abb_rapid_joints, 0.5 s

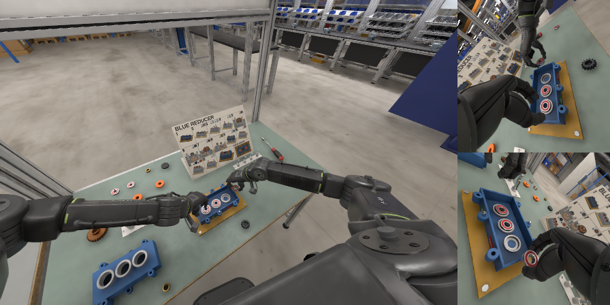R joints 34 53 -60 101 61 -41 -7, 478 -190 935, 0 0 -100, 68 73 0, 29, tips 13 19 104, 20 60 105, 5 61 105, -8 35 47, -18 35 43. L joints 80 27 -118 115 28 -46 70, 410 -15 983, 0 0 -100, -67 74 0, 26, tips 13 -20 105, 20 -59 105, 5 -59 105, -8 -34 55, -18 -33 50. Torso joints 891. Base. Head -20 45. Camera 130 -29 1563, 66 -24 -71, -34 -94 0
T_ROB_R: MoveAbsJ [33.8,53.2,-60.5,100.6,60.6,-41.2,-7.2], vmax, fine, tool0;
T_ROB_R: g_MoveTo 29.2;
T_ROB_R: Set_thumb [12.6,18.6,104.2];
T_ROB_R: Set_index [20.3,59.7,105.2];
T_ROB_R: Set_middle [5.5,60.9,105.0];
T_ROB_R: Set_ring [-8.1,35.4,46.8];
T_ROB_R: Set_little [-18.4,35.3,43.0];
T_ROB_L: MoveAbsJ [80.4,27.3,-117.6,115.4,28.2,-45.8,70.0], vmax, fine, tool0;
T_ROB_L: g_MoveTo 26.5;
T_ROB_L: Set_thumb [12.8,-20.0,104.6];
T_ROB_L: Set_index [20.0,-59.2,105.1];
T_ROB_L: Set_middle [5.0,-59.0,105.0];
T_ROB_L: Set_ring [-8.4,-33.6,55.4];
T_ROB_L: Set_little [-18.0,-32.8,50.0];
Set_torso [891.0];
Set_base [0.0,0.0,0.0];
Set_head [-20.2,45.4];

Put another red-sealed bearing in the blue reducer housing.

T_ROB_R: MoveAbsJ [36.3,46.4,-63.5,98.9,62.0,-44.0,-14.3], vmax, fine, tool0;
T_ROB_R: g_MoveTo 14.2;
T_ROB_R: Set_thumb [13.3,28.9,102.0];
T_ROB_R: Set_index [18.7,53.8,104.0];
T_ROB_R: Set_middle [5.4,55.5,103.6];
T_ROB_R: Set_ring [-8.2,35.5,46.5];
T_ROB_R: Set_little [-18.1,35.4,43.2];
T_ROB_L: MoveAbsJ [80.3,27.3,-117.6,115.5,28.1,-45.8,70.1], vmax, fine, tool0;
T_ROB_L: g_MoveTo 26.9;
T_ROB_L: Set_thumb [12.9,-19.7,104.6];
T_ROB_L: Set_index [20.0,-59.1,105.8];
T_ROB_L: Set_middle [5.8,-59.5,105.4];
T_ROB_L: Set_ring [-8.4,-33.6,54.7];
T_ROB_L: Set_little [-17.8,-32.8,50.1];
Set_base [-0.1,0.0,0.0];
